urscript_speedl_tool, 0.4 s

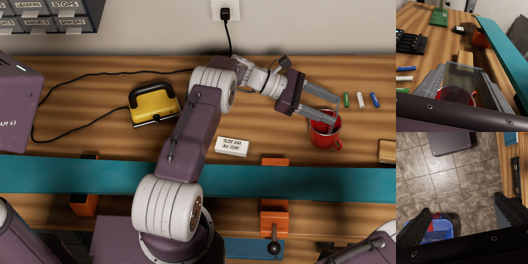R 185 940 257, 0 100 0, 9 0 100, 110. L 226 1127 815, 89 39 -25, -27 0 -96, 59. Camera 1266, -9 82 56, 99 11 0

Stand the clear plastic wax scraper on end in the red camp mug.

speedl(in_tool([-0.001, 0.000, 0.000, 0.00, 0.00, 0.00]), a=5) # right
rq_move(0) # right
speedl(in_tool([-0.034, 0.001, 0.020, 0.01, -0.03, 0.00]), a=5) # left
rq_move(142) # left
